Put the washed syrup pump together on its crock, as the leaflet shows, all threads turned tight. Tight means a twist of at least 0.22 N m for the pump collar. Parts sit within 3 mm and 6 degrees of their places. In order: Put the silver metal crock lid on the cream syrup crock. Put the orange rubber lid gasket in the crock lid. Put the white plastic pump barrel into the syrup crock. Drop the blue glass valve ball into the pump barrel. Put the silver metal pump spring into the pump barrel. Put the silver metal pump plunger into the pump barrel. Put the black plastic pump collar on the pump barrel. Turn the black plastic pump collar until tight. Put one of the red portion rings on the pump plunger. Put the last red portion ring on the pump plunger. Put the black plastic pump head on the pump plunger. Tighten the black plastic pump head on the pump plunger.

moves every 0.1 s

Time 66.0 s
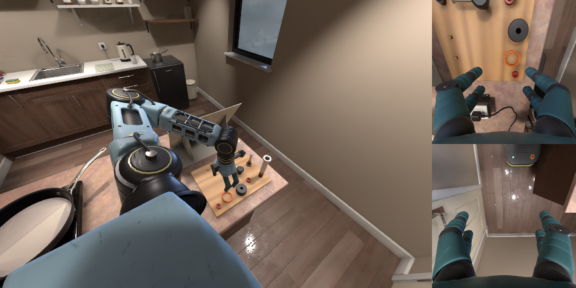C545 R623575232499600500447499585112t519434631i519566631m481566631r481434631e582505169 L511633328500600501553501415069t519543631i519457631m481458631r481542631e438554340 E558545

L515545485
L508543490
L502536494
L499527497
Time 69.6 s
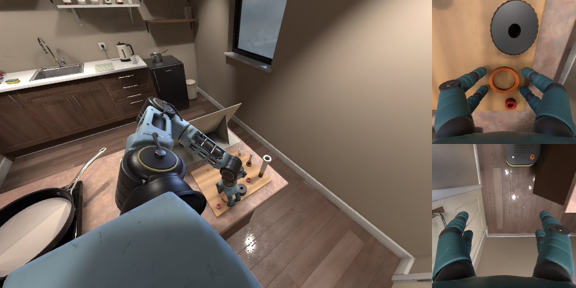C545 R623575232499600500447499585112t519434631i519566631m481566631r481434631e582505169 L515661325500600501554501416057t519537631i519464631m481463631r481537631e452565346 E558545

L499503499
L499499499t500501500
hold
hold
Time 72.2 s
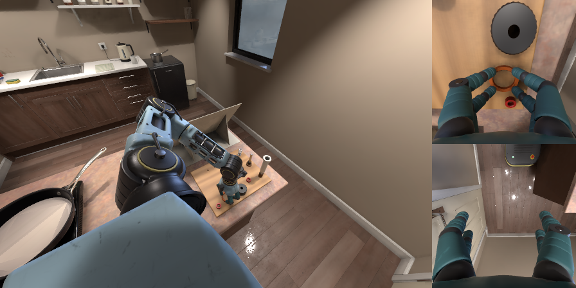C545 R623575232499600500447499585112t519434631i519566631m481566631r481434631e582505169 L515660325500600501554501416024t519520630i519480630m481478630r481521630e452564346 E558545

L499500500t499494498i500511496m500513496r500487496
L499499500t499493498i500512496m500514496r500486496
L499497500
L499492499
L499488499
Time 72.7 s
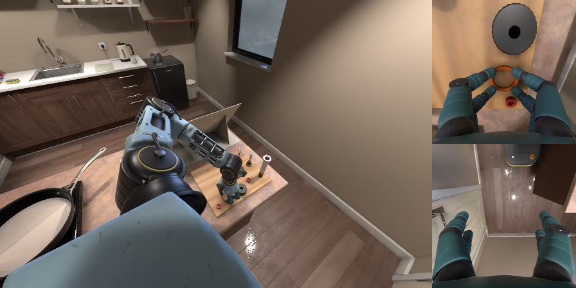C545 R623575232499600500447499585112t519434631i519566631m481566631r481434631e581505169 L515660325500600501554501416023t519519630i519480630m481479630r481521630e451564345 E558545

L500484498
L500485498
L500489499
hold
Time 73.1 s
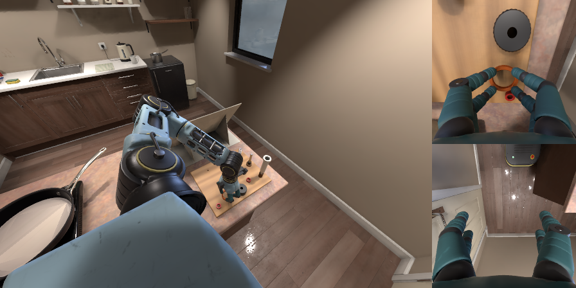C545 R623575232499600500447499585112t519434631i519566631m481566631r481434631e582505169 L515655325500600501554501416023t519519630i519480630m481479630r481521630e450562345 E558545

hold
hold
hold
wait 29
L499493499
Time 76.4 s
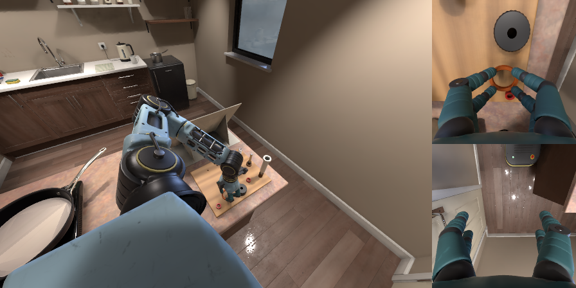C545 R623575232499600500447499585112t519434631i519566631m481566631r481434631e582505169 L515654325500600501554501416023t519519630i519480630m481479630r481521630e450562345 E558545

L499485499
L498475499
L496467500
L493463503
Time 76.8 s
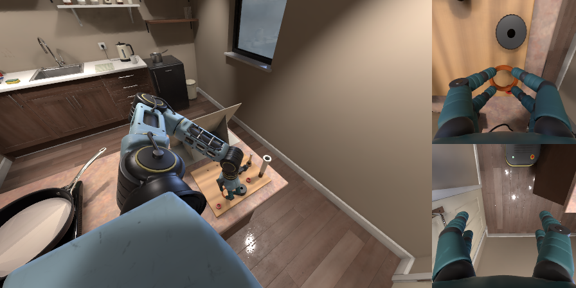C545 R623575232499600500447499585112t519434631i519566631m481566631r481434631e582505169 L515649325500600501554501416023t519519630i519480630m481479630r481521630e447560344 E558545

L489461507
L486462511
L483464514500501500500
L479466516
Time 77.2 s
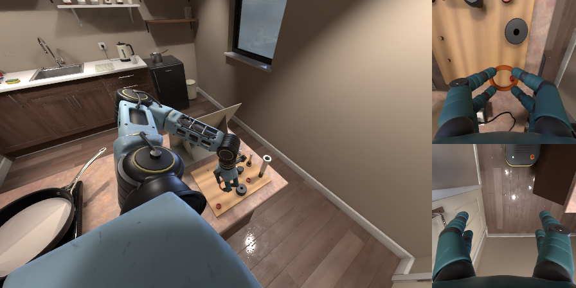C545 R623575232499600500447499585112t519434631i519566631m481566631r481434631e582505169 L511636328501600501554501416023t519519630i519480630m481479630r481520630e438555341 E558545

L476467517
L475468519
L474468520
L474468521e473492475
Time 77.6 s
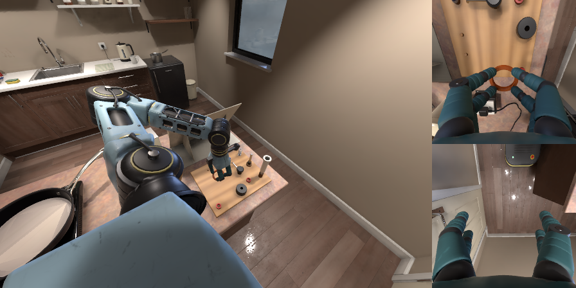C545 R623575232499600500447499585112t519434631i519566631m481566631r481434631e582505169 L504626335501600501553501415023t519519630i519480630m481479630r481520630e428549334 E558545

L474468521
L474468521
L474467521
L474467521
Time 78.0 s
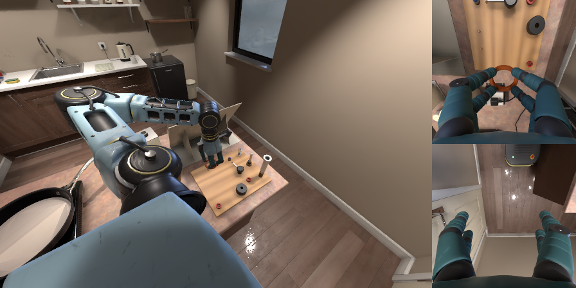C545 R623574232499600500447499585112t519434631i519566631m481566631r481434631e582505169 L496615342501600501553501415022t519519630i519481630m481479630r481520630e420546325 E558545

L474467521
L474468520500501500500e487501482
L474468520
L474469520
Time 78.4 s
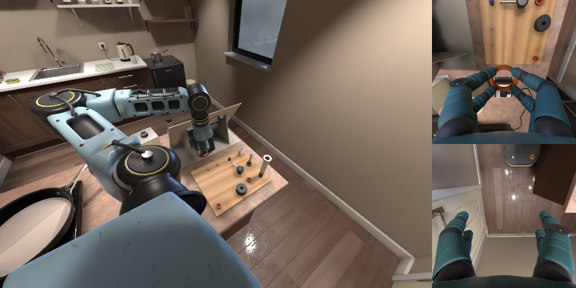C545 R623575232499600500447499585112t519434631i519566631m481566631r481434631e582505169 L488605349501600501552500415022t519519630i519481630m481479630r481520630e415546319 E558545

L473469519
L472471519
L471474518
L468478517
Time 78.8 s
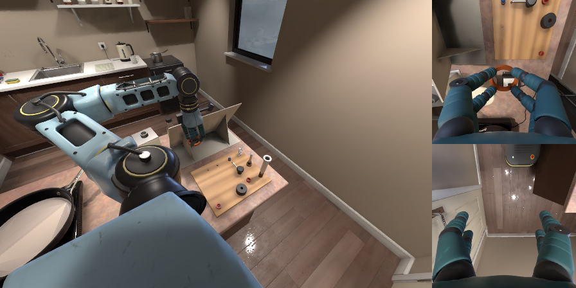C545 R623575232499600500447499585112t519434631i519566631m481566631r481434631e582505169 L479596356501600501552500415022t519519630i519481630m481479630r481520630e413546314 E558545

L466481517e493502488
L463485517
L461488517501501501500
L460492517
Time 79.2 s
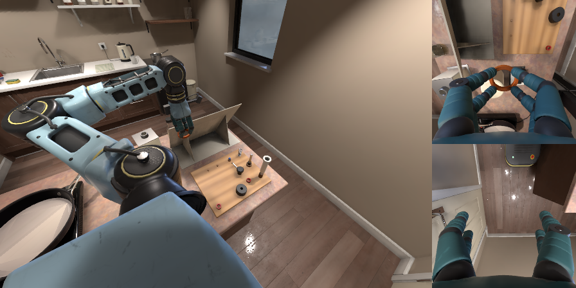C545 R623576232499600500447499585112t519434631i519566631m481566631r481434631e582506169 L468592362501600501552500415022t519519630i519481630m481479630r481520630e410548310 E558545

L460493517
L459494517
L458495517
L459497517500501500500e498502494
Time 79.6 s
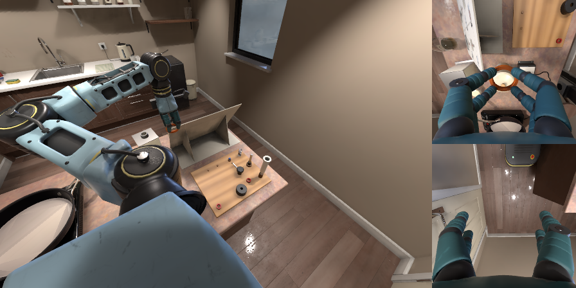C545 R623576232499600500447499585112t519434631i519566631m481566631r481434631e582506169 L456590368501600501551501414022t519519630i519481630m481479630r481520630e409547307 E558545

L459499517
L459501517
L459501517
L459503517501501501500
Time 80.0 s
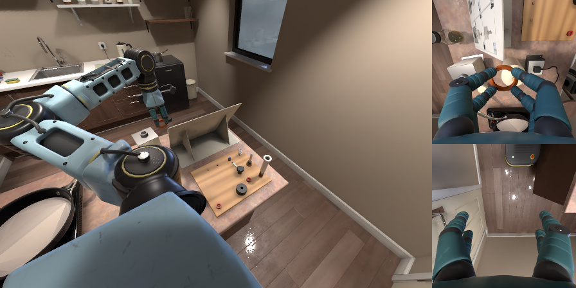C545 R623574232499600500447499585112t519434631i519566631m481566631r481434631e582505169 L443589374502600501551500414022t519519630i519481630m481479630r481520630e408546305 E558545

L460504518
L460505518
L460506519
L460508519
